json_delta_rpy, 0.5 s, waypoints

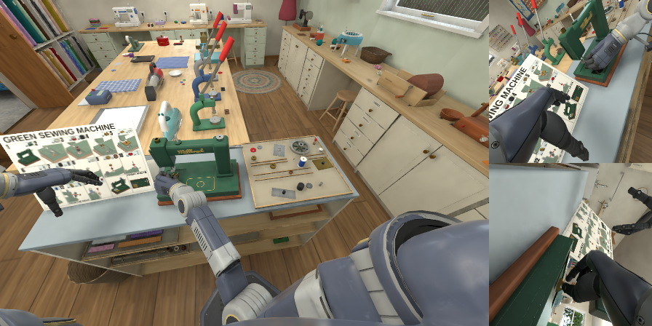R 543 201 73, 90 -4 -43, 6 100 3, 0, tips 17 38 124, 16 56 126, 6 44 75, -10 40 66, -21 39 60. L 448 436 174, 0 0 -100, -79 62 0, 96, tips 15 12 123, 21 -106 124, 4 -106 125, -13 -107 122, -28 -104 102. Base. Head -11 50. Camera 108 -12 624, 63 -13 -76, -20 -98 0

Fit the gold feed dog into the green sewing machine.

{"right": {"position": {"x": 3.8, "y": -2.5, "z": -5.5}, "rotation": {"roll": -1.3, "pitch": 4.8, "yaw": -1.7}, "grip": 0.16, "thumb": {"thumb_x": -2.7, "thumb_y": -12.6, "thumb_z": 0.0}, "index": {"index_x": -1.0, "index_y": 12.0, "index_z": 0.0}, "middle": {"middle_x": 0.0, "middle_y": 0.1, "middle_z": 0.0}, "ring": {"ring_x": -0.1, "ring_y": -0.7, "ring_z": -0.1}, "little": {"little_x": 0.2, "little_y": -0.2, "little_z": 0.4}}, "left": {"position": {"x": -0.2, "y": 0.0, "z": -0.1}, "rotation": {"roll": 0.1, "pitch": 0.0, "yaw": 0.0}}, "base": {"forward": 0.1, "left": 0.1, "turn_left": 0.0}}
